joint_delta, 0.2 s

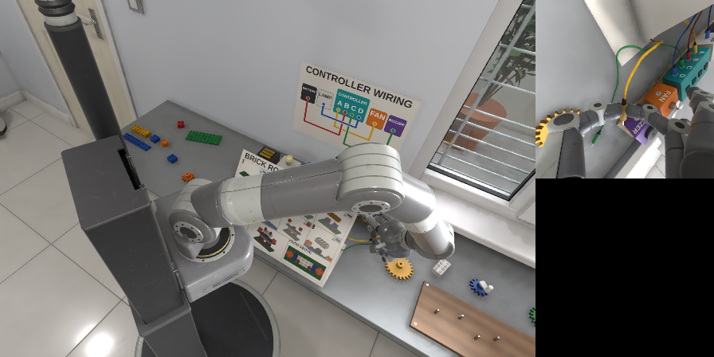R joints 50 51 23 97 3 58 -142, 571 -158 88, 11 55 -83, 15 81 56, 3, tips 0 -16 158, 30 107 170, 0 11 160, -30 109 169. Torso joints 732. Base. Camera -70 -451 992, 39 56 -73, 85 -52 5

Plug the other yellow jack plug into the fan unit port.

R472532515467441560450497t500512493i500497502m500481488r500499500 B500500500
